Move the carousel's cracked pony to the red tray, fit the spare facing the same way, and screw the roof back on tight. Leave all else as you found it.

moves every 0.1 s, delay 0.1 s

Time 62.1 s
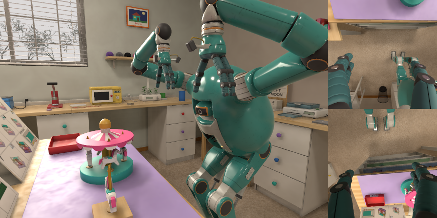C509 R500509471500600500541500409126t500425646i512574647m488574647e465484528 L534509389500600500459500591126t500575645i512426647m488426647e597485370

hold
L500501500
R500501500e500499501 Le503496501
Re499498502 Le505492501
Re499496502 L500500500e506489501
R500501500e499495503 Le507487502
Re499494504 Le508484503
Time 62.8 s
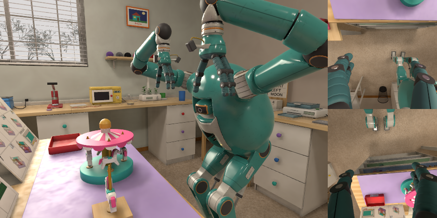C509 R500509471500600500541500409126t500425646i512574647m488574647e465483528 L534509389500600499459501591126t500575645i512426647m488426647e598482370

Re500492505 L500501500e508482503
R500501500e500490506 Le509480503
Re500491506 Le508480502
Re501490506 Le507479502
Re502488507 Le507478502
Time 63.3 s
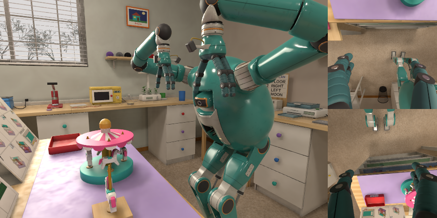C509 R500509471500600500541500409126t500425646i512574647m488574647e465479531 L534509389500600499459501591126t500575645i512426647m488426647e602473371

Re503488507 Le506478502
R500500500e504487507 Le505479502
Re505487507 Le503481501
R500500500e505489507 L500499500e503484501
Re505490506 Le502487501
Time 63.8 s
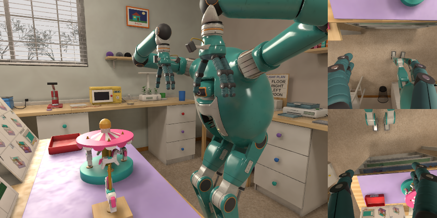C509 R500509471500600500541500409126t500425646i512574647m488574647e467470535 L534509389500600499459501591126t500575645i512426647m488426647e606460372

R500500500e504492505 Le501491501
R500498500e504493503 L500499501e501493501
Re502496502 L500498501e501496500
L500498500
hold
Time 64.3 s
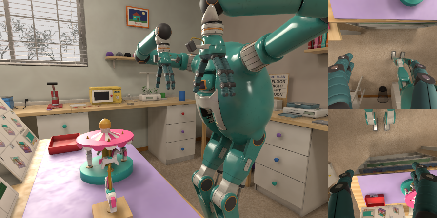C509 R500509471500600500541500409126t500425646i512574647m488574647e469468537 L534509389500600499459501591126t500575645i512426647m488426647e606457372

hold
hold
hold
B501500500
B509503501
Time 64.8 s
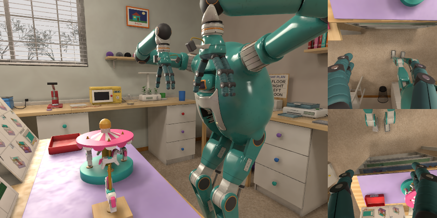C509 R500509471500600500541500409126t500425646i512574647m488574647e469468537 L534509389500600499459501591126t500575645i512426647m488426647e606457372

B521507502
B534510503
B545513504
B553516505
B558518505
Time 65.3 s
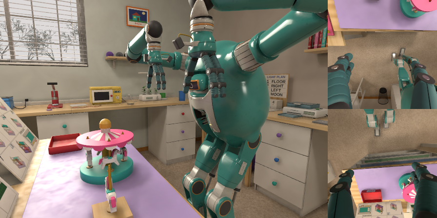C509 R488509459500600500542500409126t500425646i512574647m488574647e458468527 L522508377500600499458501591126t500575645i512426647m488426647e597457364

B559518505
B557518505
L500500500 B552516505
B545513505
B535510504
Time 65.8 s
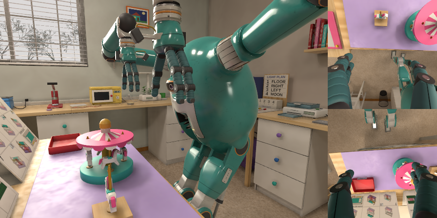C509 R464509435500600500543500410126t500425646i512574647m488574647e433468503 L500509354500600500457501590126t500575645i512426647m488426647e575457342

B522507502
B509503500
hold
hold
hold
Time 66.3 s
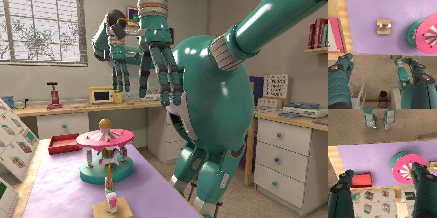C509 R459509430500600500544500410126t500425646i512574647m488574647e425468495 L495509349500600499456501590126t500575645i512426647m488426647e568457335

hold
hold
hold
hold
R497502499499495502500t500507500i500493500m500493500e500494503 L494501506500503500500t500492500i500508500m500508500
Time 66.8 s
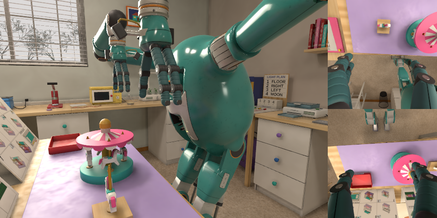C509 R459509430500600500544500410126t500425646i512574647m488574647e425468495 L495509349500600499456501590126t500575645i512426647m488426647e568457335

R494505498498488504500t500512500i500488500m500488500e499489506 L487504513500507500500t500488500i500512500m500512500
R490507498495479506500t500511500i500489500m500489500e498495510 L478506523500512500500t500489500i500512500m500512500
R486510498493472508500t500509499i500490499m500490499e496505513 L471507531500515500500t500491500i500511500m500511500
R484510497491469509500t500507500i500489500m500489500e495509518 L466507535500517500500t500493500i500511500m500511500
R484512497491469508500t500506500i500490500m500490500e493513522 L465510537500519500500t500494500i500511500m500511500
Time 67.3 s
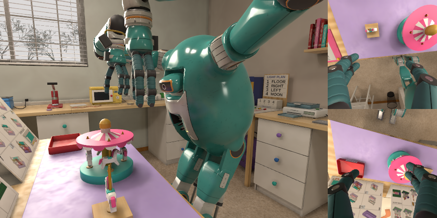C509 R453512428491599490572499431104t500439646i512559647m488559647e424466499 L485511360500600499474501597104t500561646i512441647m488441647e556461333

R483510497490468506500t500506500i500495500m500495500e493517527 L464508537500519501500t500494500i500511500m500511500
R483512497489468505500t500506500i500497500m500497500e494525531 L465509537500519500500t500494500i500511500m500511500
R483511497488468504500t500504501i500494500m500494500 L465508537500519500500t500493500i500511500m500511500
R482511497487468503500t500498500i500499500m500499500 L465509537501518500500t500492500i500510500m500510500
R482512497487468501500t500501500i500499500m500499500 L469509533501516500500t500491500i500505500m500505500
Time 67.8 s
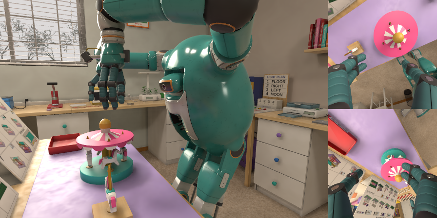C509 R444518426495594465599499484086t500446646i512550647m488550647e421476513 L465516380500600499510501599078t500552646i512457647m488457647e527469336

R482512497488468500500t500514499i500491500m500491500 L474506527500514501500t500491500i500504500m500504500
R482512496488468498500t500503500i500501500m500501500 L483504518500509501500t500491500
R482512496488468497500 L491502509500505501500t500499499i500504499m500504499
R482511496488467495500t500494500 Lt500488498i500512498m500512498
R482512495488468494500 Lt500497500i500502500m500502500
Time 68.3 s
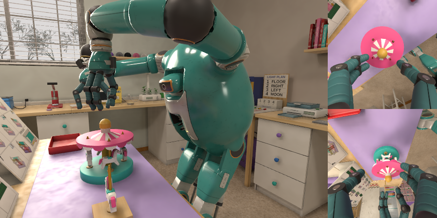C509 R435525424524583450591499542082t500450646i512549647m488549647e422489527 L455519391500600499529501596062t500542646i512463646m488463646e511473343

R484514494490471494500 Lt500498500i500497500m500497500
R489518493492475494500 Li500494501m500494501
R499524491495483496500 L500500500
R508531489498492499500
R511532489 Li500499500m500499500
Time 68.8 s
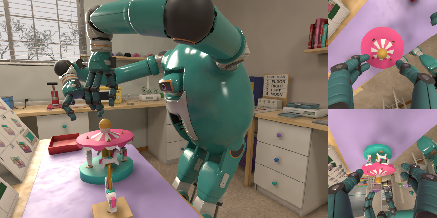C509 R432537419554572456564500577086t500448646i512550647m488550647e425503515 L455519391500600500528501596059t500539645i512463647m488463647e511473343

R511528491e504512495
R508519494
R504510497
hold
hold
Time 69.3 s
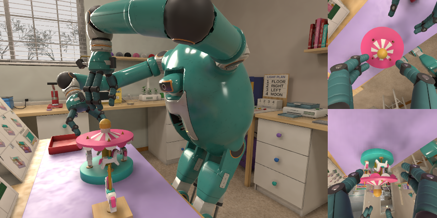C509 R435545417553572456564500577086t500448646i512550647m488551647e426507514 L455519391500600500528501596059t500539645i512462647m488462647e511473343

hold
R500500500
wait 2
R502503498 L500502500500507500500t500499500i500501500m500501500
R505507496 L500504500500516500500t500490499i500507499m500507499
R509512493 L500507500500529500500t500497500i500503500m500503500
R511516491500499500500 L500509499500540500500t500491499i500507499m500507499
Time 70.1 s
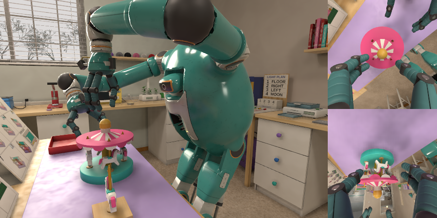C509 R436547415553572456564500577086t500448646i512550647m488551647e427508512 L455520391500600500544500590052t500534645i512465646m488465646e511475343

R512519490 L500510499500545500500t500501500i500501500m500501500
R513519490 L500511500500546500500t500498500i500503500m500503500e501504499
R512518491 L499512500500546500500t500496500i500503500m500503500
R511517491 L499512500500546500500t500499501i500501501m500501501
R508515493 L500514500500546500500t500495500i500504500m500504500
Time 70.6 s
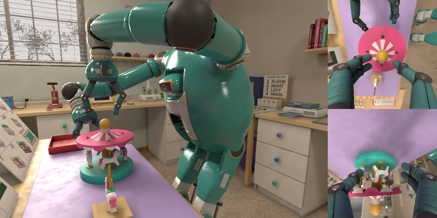C509 R443557410554572456563500578086t500448646i512550647m488551647e430514508 L455526391500600499596500527044t500530645i512470646m488470646e511478343

R506512495 L501515500501546500500t500502500i500500501m500500501
R504509497 L500515500501542500500t500502500
R503507498 L500512500500536501500
R501504499 L500508500500523501500i500499500m500499500
R501502500 L500504500500511500500
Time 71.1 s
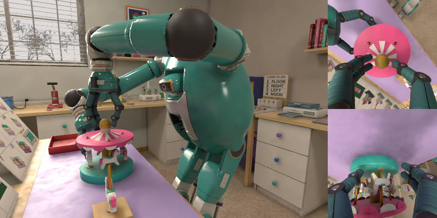C509 R446562408554572456563500578086t500448646i512550647m488551647e431516506 L455533391500600500591500458044t500531645i512470647m488470647e512482343

L500501500500504500500
hold
hold
R500503500 L500500500t500498499i500503499m500503499
R500507500 L500501500t500489498i500509498m500509498
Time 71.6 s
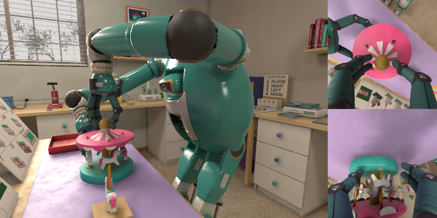C509 R446563408554572456563500578086t500448646i512550647m488551647e432517506 L455534391500600500586500449045t500531645i512469647m488469647e512482343

R500509500e501501498 Lt500496499i500503499m500503499
R501511500e501501498 Lt500489498i500508499m500508499
L499501500t500498501i500503501m500503501
R501510501t500499500
R501510501503499498500 Lt500504502i500503501m500498501
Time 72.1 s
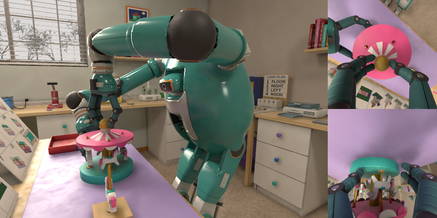C509 R446564408553572454563503578085t500449646i512550647m488551647e432517507 L455534391500600500586500449029t500523644i512477646m488477646e512482343

Rt500499500 L499500499500499500500i500504500
L499500499500495500500t500503500i500505500
L499500499500489500500t500498500i500501500m500501500
L499499499500481500500t500486496i500508497m500510497
L500499498500475500500t500476491i500515494m500518494
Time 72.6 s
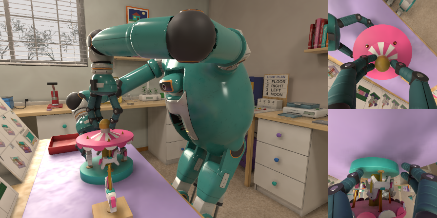C509 R446564408553571454563504578085t500448645i512550647m488551647e432517507 L455534391500600500590500456032t500527646i512480647m488475647e512483343

L500500499500468500500t500476490i500518493m500518494
L499500499500462500500t500483493i500514495m500512496
L499499499500454499500t500484494
Rt500499501 L499499499500447499500
L499499498500443500500t500483493i500515494m500513496e500497500
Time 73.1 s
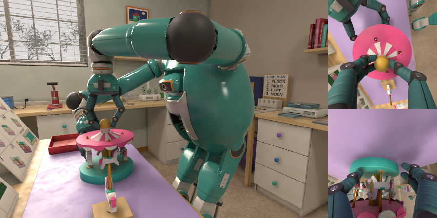C509 R446564408553571454563504578085t500448645i512550647m488551647e432517507 L455534391500600500598500519024t500521645i512481646m488480646e512483343

L500499498500443500500t500480491i500517493m500515495
L500499499500443500500t500477490i500519492m500517494
L500499499500443499500t500476489i500520492m500518493
Rt500499501 L500499499500443499500
L501499499500443500500
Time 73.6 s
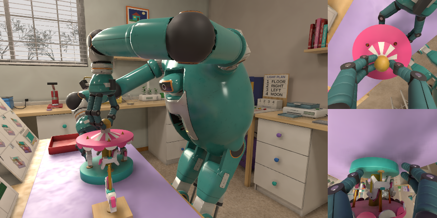C509 R446564408553571454563504578085t500448645i512550647m488551647e432517507 L455534391500600500531501595024t500521645i512481646m488480645e511483343

L501499499500443500500
L501499499501443499500
L501499499501443499500
L501499500500443500500
L501499500500443500500
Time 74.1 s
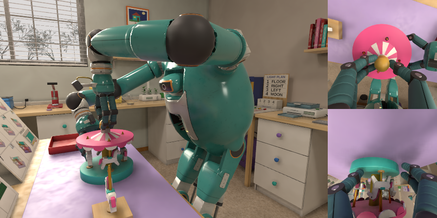C509 R446564408553571454563504578085t500448646i512550647m488551647e432517507 L455534391500600500432500573024t500522645i512482646m488480645e512484343

L501499500500443499500e500498500
L501499500500443499500
L501499501500443500500
L501499501500443500500
Rt500498500 L500499501501443500500
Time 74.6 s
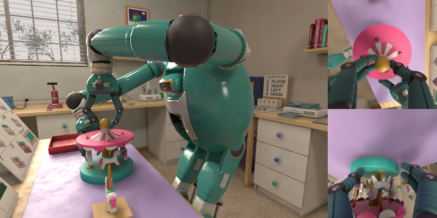C509 R446564408553571454563504578085t500449646i512550647m488551647e432517507 L455534391500600499403500475024t500522645i512482646m488480645e512484343

L500499501501444500500
L500499501500444500500
L499499501500443499500
L499499501501443499500
L499499500501443500500
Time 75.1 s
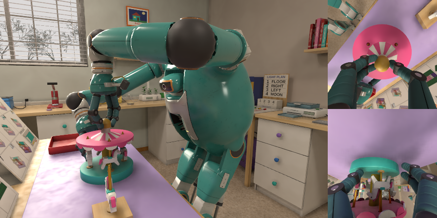C509 R446564408553571454563504578085t500448645i512550647m488551647e432517507 L455534391500600499475499403024t500521645i512482646m488480645e511486343

L499499500500446500500t500482493i500515495m500513496e500498499
Rt500498501 L499499500500464500500t500494498i500505499m500505499
L499499499500488500500t500501500i500499500m500499500
L499500499500520500500t500502500i500498500m500498500
L499500499500546500500t500503500i500497500m500497500
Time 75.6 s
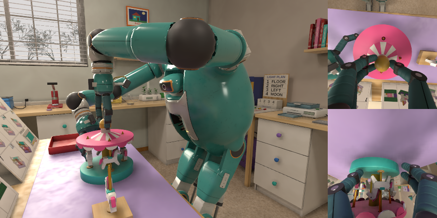C509 R446564408553571454563504578086t500448646i512550647m488551647e432517507 L455534391500600500546500411026t500523645i512481646m488479646e512486343

Rt500499500 L499500499500557500500t500503500i500497500m500496500
L499501499500559500500
L499502499500559500500i500496500m500498500
L500501499500559500500i500496500m500498500
L500501499500559500500t500501500
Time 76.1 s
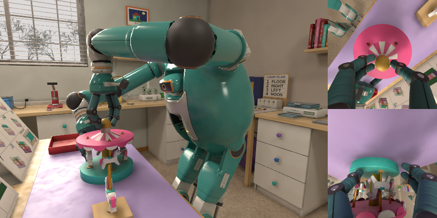C509 R446564408553571454563504578086t500448645i512550647m488551647e432517507 L455534391500600500442500419034t500527645i512476647m488475646e511485343

L499501499500559500500
L499500499500559501500i500499500
L499500500500560501500m500499501
L499500499500559500500
Rt500500501 L499501499500559500500
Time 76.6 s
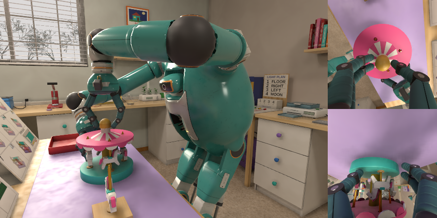C509 R446564408553571454563504578086t500447645i512550647m488551647e432517507 L455534391500600499400500505037t500528645i512473647m488474646e512485343

L499501499500559500500e501495499
L500501499500559500500
L499500499500559500500
L500501500501560500500
L499500500501560500500
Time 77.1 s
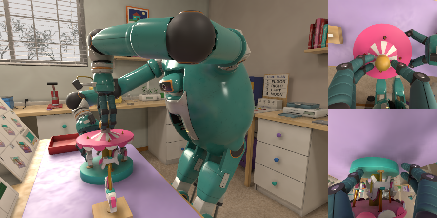C509 R446564408553571454563504578085t500448646i512550647m488551647e432517507 L455534391500600499459501591038t500528645i512473647m488473647e511483343

L499500499500559500500
L500501499500559500500
L500501499500559500500
L499501499500559501500
L499500499500559501500
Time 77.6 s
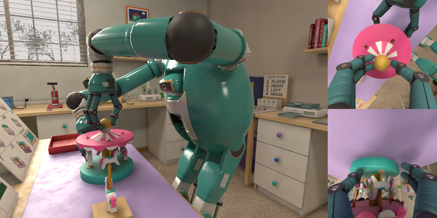C509 R446564408553571454563504578085t500448646i512550647m488551647e432517507 L455534391500600499564500577038t500528645i512473647m488473647e511483343

Rt500499500 L499500499500559500500
Rt500500499 L499500499500559500500
L499501499500559500500
L500501499500555500500t500497501i500504500m500505500
Rt500500501 L500501499500533500500t500496501i500505500m500506500
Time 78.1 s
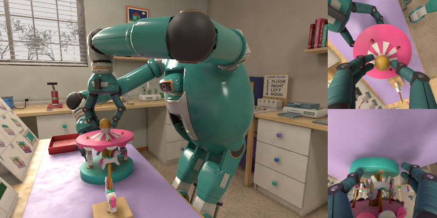C509 R446564407553571454563504578086t500448645i512550647m488551647e432517507 L455534391499600500597500477038t500528645i512473647m488473647e512483343

L499501500500509499500t500496500i500505500
Lt500494500i500505500m500506500
L499500499500498500500t500497500i500505500m500506500
Lt500499500i500505500m500502500
Rt500501502 Lt500493498i500504499m500505498
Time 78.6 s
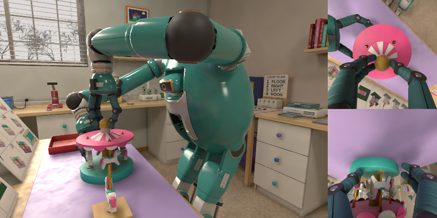C509 R446564407553571454563504578086t500448645i512550647m488551647e432517507 L455534391500600499588500452028t500524646i512479647m488479648e511483343

Lt500483493i500511496m500513495
Lt500474488i500518492m500519492
Lt500479491i500514494m500516494
L499501499t500479492i500515495
Li500515495m500516494
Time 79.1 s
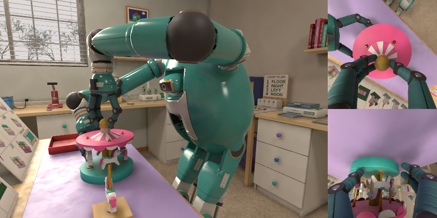C509 R446564408553571454563504578085t500448646i512550647m488551647e432517507 L455534391500600499588500452024t500522645i512481646m488481646e512483343

Rt500501500
Rt500500499
Lt500478491i500516494m500517494
R501509501 L499500499500487500500t500477491i500517494m500518494
L499500499500464500500t500477490m500518493e500497500
Rt500501501 L499500499500448499500t500476490i500518493m500519493
L499500499500443499500t500475489i500519493m500520492
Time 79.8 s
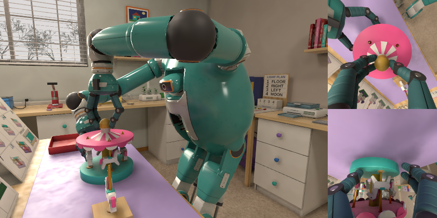C509 R446564407553571454563504578086t500448645i512550647m488551647e432517507 L455534391500600499599500485024t500522645i512481646m488481646e512482343

L499500499500442500500t500472487i500521491m500522491
L499500499500441500500
L499500499500441500500i500520492
L499500499500442500500
Rt500501501 L499500499500442500500
